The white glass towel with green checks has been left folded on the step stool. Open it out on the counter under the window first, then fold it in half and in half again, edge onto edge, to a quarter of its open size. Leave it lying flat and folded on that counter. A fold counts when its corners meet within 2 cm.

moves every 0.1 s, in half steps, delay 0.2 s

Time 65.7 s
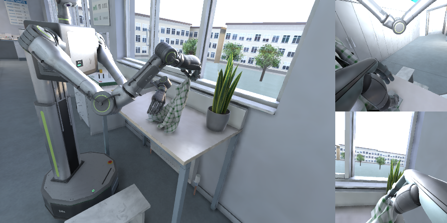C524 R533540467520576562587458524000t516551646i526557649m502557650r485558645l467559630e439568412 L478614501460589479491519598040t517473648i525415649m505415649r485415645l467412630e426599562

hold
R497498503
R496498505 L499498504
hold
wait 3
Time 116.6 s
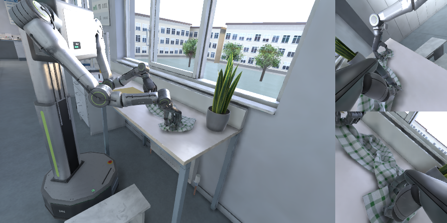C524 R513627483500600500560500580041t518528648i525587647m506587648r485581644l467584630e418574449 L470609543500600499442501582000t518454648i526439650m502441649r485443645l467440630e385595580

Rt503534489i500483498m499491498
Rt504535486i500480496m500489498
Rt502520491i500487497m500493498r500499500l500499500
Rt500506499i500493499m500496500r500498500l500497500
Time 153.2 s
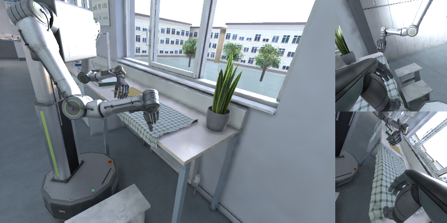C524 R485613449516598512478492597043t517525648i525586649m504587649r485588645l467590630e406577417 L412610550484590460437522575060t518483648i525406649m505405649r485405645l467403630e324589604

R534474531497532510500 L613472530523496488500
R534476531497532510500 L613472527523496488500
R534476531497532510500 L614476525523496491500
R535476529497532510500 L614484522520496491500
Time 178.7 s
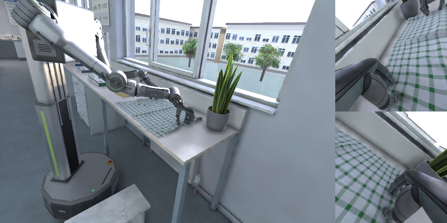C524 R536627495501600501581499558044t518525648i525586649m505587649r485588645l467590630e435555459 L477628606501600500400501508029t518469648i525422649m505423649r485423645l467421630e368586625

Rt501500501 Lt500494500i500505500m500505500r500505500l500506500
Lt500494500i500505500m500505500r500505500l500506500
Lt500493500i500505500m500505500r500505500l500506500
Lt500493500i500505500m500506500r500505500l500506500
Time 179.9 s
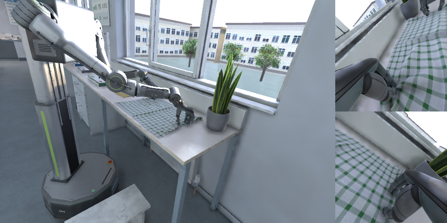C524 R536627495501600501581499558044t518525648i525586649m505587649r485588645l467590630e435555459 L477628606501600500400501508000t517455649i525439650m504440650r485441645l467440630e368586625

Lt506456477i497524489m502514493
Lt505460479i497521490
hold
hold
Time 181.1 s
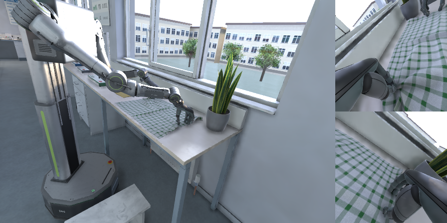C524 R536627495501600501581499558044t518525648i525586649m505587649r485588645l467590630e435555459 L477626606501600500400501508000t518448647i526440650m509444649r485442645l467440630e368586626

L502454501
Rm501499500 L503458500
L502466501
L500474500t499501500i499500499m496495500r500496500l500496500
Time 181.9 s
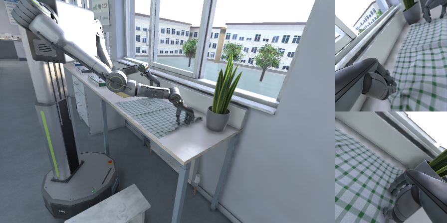C524 R536627495501600501581499558044t518525648i525586649m505586649r485588645l467590630e435555459 L478614607501600500400501508000t518449648i526438650m505441648r485439645l467437630e372582632

Lt502485494i498510496m500503499
Lt501492496i498507497m499501499
Rm500501500 L498498496500496500500t501501498i500500499m500494501r499493500l499494500
L498498496500490500500t500518501i501485501m499486502r500487500l500488501
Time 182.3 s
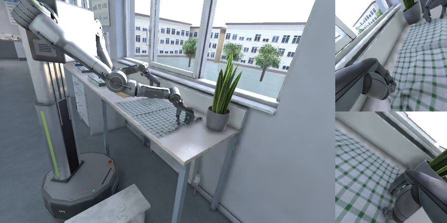C524 R536627495501600501581499558044t518525648i525586649m505586649r485588645l467590630e435555459 L478614607501600500400501508000t517446647i525437650m505441648r485439645l467436630e372582632

L498500493500478500500t500529501i501478501m499474502r500475500l501481500
L496502492500470500500t500528502i500477501m500481500l500484500
L496502489500462500500i499486499m501485499r500486500l501490499
L497502487500460500500t500506500l500491499
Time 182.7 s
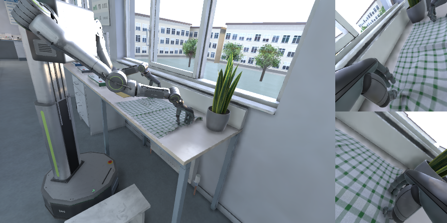C524 R536627495501600501581499558044t518525648i525586649m505587649r485588645l467590630e435555459 L478615606501600500400501500028t517467647i527421650m504422650r485420645l467421631e372583631

L497502487501458498500
L497502487501456498500
L496502489502456501500t500499500
L497502487502456501500t501499501i500501500
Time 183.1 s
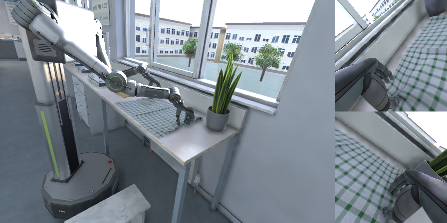C524 R536627495501600501581499558044t518525648i525586649m505587649r485588645l467590630e435555459 L478615605501600500403501475048t517477647i525412649m505412649r485411645l467410630e373588621

L497502487502458501500
L497504487502458501500
L498504490503464500500
L499504492503470500500
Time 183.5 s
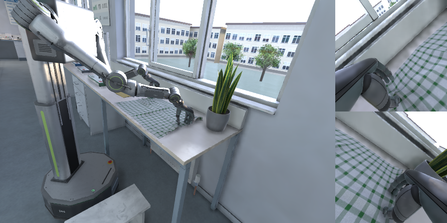C524 R536627495501600501581499558044t518525648i525586649m505587649r485588645l467590630e435555459 L478616603501600500413501450047t518477648i525412649m505412649r485411645l467410630e375592609

L498508493503480500500
L498514496
L497522497500496500500
L497528500
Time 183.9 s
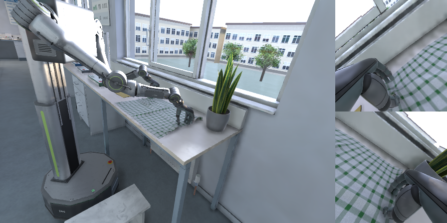C524 R536627495501600501581499558044t518525648i525586649m505587649r485588645l467590630e435555459 L478618602501600501423501436047t518477648i525413649m505412649r485411645l467410630e377594600

L496532499
L497532497
L497524497
L498516499
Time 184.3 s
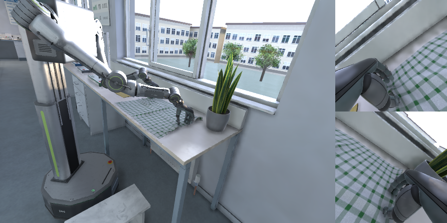C524 R536627495501600501581499558044t518525648i525586649m505587649r485588645l467590630e435555459 L478623602501600501424501435047t518477648i525413649m505412649r485411645l467410630e375595599

hold
hold
hold
L497502497
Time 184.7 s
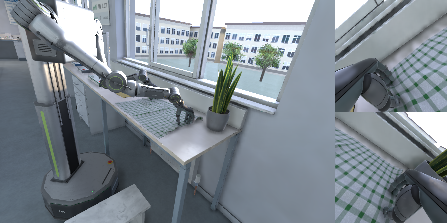C524 R536627495501600501581499558044t518525648i525586649m505587649r485588645l467590630e435555459 L478626602501600501424501435047t518477648i525413649m505412649r485411645l467410630e374595598

L497504497
L498504499
L498502499
hold
hold
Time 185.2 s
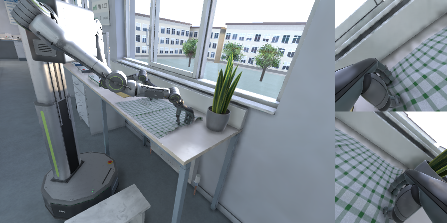C524 R536627495501600501581499558044t518525648i525586649m505587649r485588645l467590630e435555459 L478627602501600501424501435047t518477648i525413649m505412649r485411645l467410630e374595597

hold
L498500499
L498504499
hold
L497502497
hold
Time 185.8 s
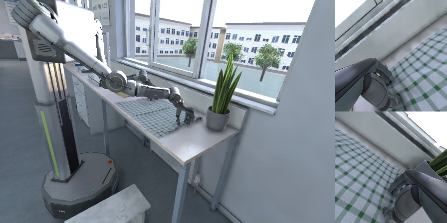C524 R536627495501600501581499558044t518525648i525586649m505587649r485588645l467590630e435555459 L478628602501600501424501435047t518477648i525413649m505412649r485411645l467410630e374595597

hold
Lt500496500i500504500m500503500r500504500l500504500
Lt500495500i500505500m500505500r500506500l500506500
Li500505500
Lt500494500i500505500m500505500r500506500l500505500
Lt500494500i500505500m500504500r500506500l500505500
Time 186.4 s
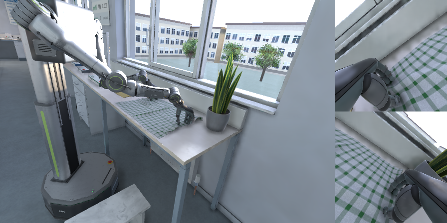C524 R536627495501600501581499558044t518525648i525586649m505587649r485588645l467590630e435555459 L478628602501600500424501435042t518475648i525416649m505414649r485415645l467413630e374595597

Li500506500m500505500r500506500l500505500
Lt500493499i500506500m500505500r500506500l500505500
Lt501493499i500506500m500505500r500506500l500505500
Lt501493499i500506499m500505500r500506500l500505500
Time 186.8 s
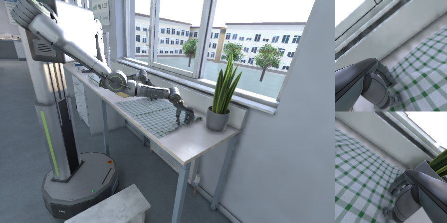C524 R536627495501600501581499558044t518525648i525586649m505587649r485588645l467590630e435555459 L478628601501600500424501435032t517471649i525422649m505420649r485422645l467419630e374595597

Li500506500m500505500r500506499l500505500
Lt500496500i500505500m500505500r500506499l500505500
Li500504500m500505500r500506500l500505500
Lt500496500i500506500m500505500r500505500l500505500
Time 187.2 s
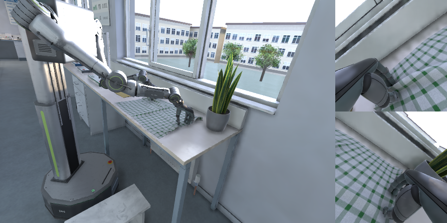C524 R536627495501600501581499558044t518525648i525586649m505587649r485588645l467590630e435555459 L478628602501600501424501435019t518465648i525429649m505426649r485429645l467425630e374595597

Lt500496500m500505500r500505500l501505500
Lt500495500i500506500m500505500r500506500l501505500
Lt500495500i500506500m500505500r500505500l500505500
Lt500495500i500506499m500505500r500505500l500505500
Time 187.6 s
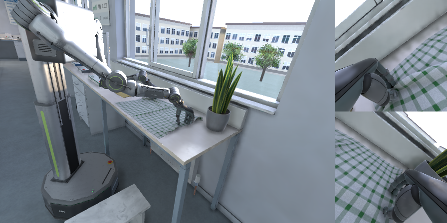C524 R536627495501600501581499558044t518525648i525586649m505587649r485588645l467590630e435555459 L478628602501600501424501435010t518461648i525434650m505432649r485436645l467432630e373595597

Lt500494500i500506499m500505500l500505500
Lt500493500m500506500l500504500
Lt500496499i499502499m500504499
Lt501481493i498510496m500506497
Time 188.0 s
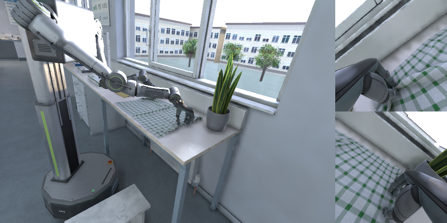C524 R536627495501600501581499558044t518525648i525586649m505587649r485588645l467590630e435555459 L478628602501600501424501435002t518458649i526440650m505437650r485442645l467438630e373595597

Lt503465485i497519492m501510494
Lt505455478i497525489m501513493
hold
Li493522490m502512494
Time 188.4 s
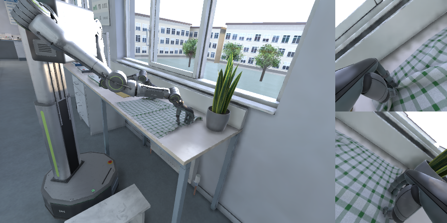C524 R536627495501600501581499558044t518525648i525586649m505587649r485588645l467590630e435555459 L478628602501600501424501435000t518456649i526440650m504440649r485442645l467440630e374595597

Li495523489
Lm503513494
hold
hold
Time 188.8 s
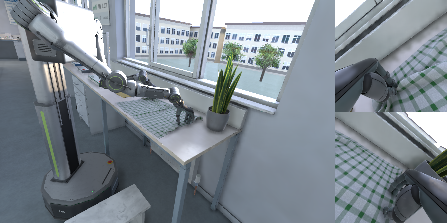C524 R536627495501600501581499558044t518525648i525586649m505587649r485588645l467590630e435555459 L478628602501600501424501435000t516454648i527441649m505439650r485442645l467440630e374595597

hold
Lm501513493
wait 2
L498496499
L497486497
L497470497
L495452496
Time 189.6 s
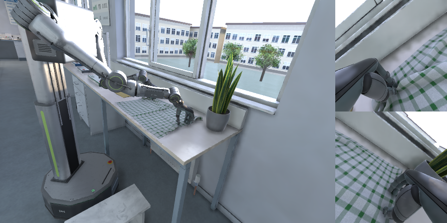C524 R536627495501600501581499558044t518525648i525586649m505587649r485588645l467590630e435555459 L478627602501600501424501435000t516454648i527441649m505439650r485442645l467440630e374595597

Rm500499500 L495440496
L495434493
L497434495
L497436495
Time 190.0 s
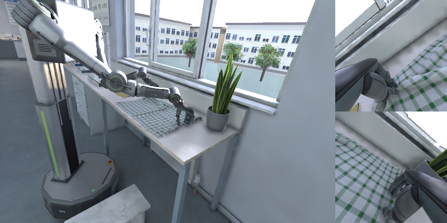C524 R536627495501600501581499558044t518525648i525586649m505587649r485588645l467590630e435555459 L477620601501600501424501435000t516454648i527441649m505439650r485442645l467440630e375595598

L495448496
L497460495
L497478497
hold
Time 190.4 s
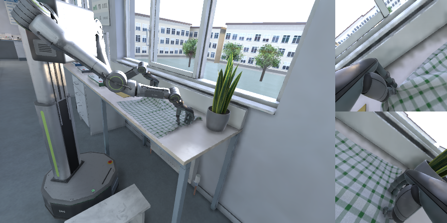C524 R536627495501600501581499558044t518525648i525586649m505586649r485588645l467590630e435555459 L477609601501600501424502435000t516454648i527441649m505439650r485442645l467440630e379594600

hold
hold
Rm500501500
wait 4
L497496497
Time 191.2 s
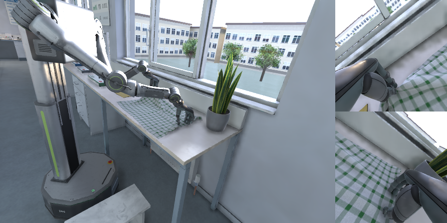C524 R536627495501600501581499558044t518525648i525586649m505587649r485588645l467590630e435555459 L477608600501600501424501435000t516454648i527441649m505439650r485442645l467440630e381593601

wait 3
L498498499
hold
L498496499
L498492496
L498484493
L498472490
L499464486
L498466483
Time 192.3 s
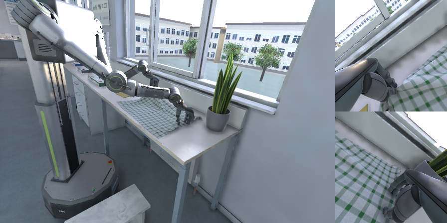C524 R536627495501600501581499558044t518525648i525586649m505587649r485588645l467590630e435555459 L477607600501600501424501435000t516454648i527441649m505439650r485442645l467440630e381593600

L498478480
L498500477
Rm500499500 L498520475
L496540473
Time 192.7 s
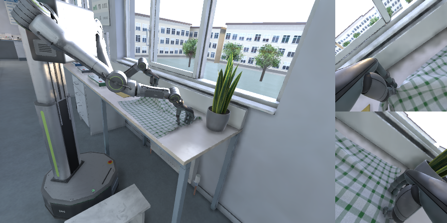C524 R536627495501600501581499558044t518525648i525586649m505587649r485588645l467590630e435555459 L477602598501600501424501435000t516454648i527441649m505439650r485442645l467440630e385593598

L495552475
L496562476
L497566479
L497566482
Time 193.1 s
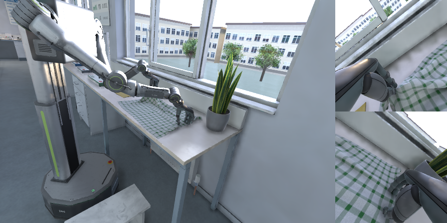C524 R536627495501600501581499558044t518525648i525586649m505587649r485588645l467590630e435555459 L477608593501600501424501435000t516454648i527441649m505439650r485442645l467440630e382595591

L496562486
L496554489
L497546495
L497534497
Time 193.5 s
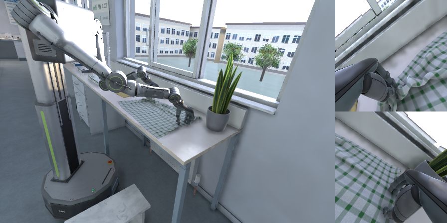C524 R536627495501600501581499558044t518525648i525586649m505586649r485588645l467590630e435555459 L477619590501600501424501436000t516454648i527441649m505439650r485442645l467440630e376596585

L497522497
hold
hold
hold
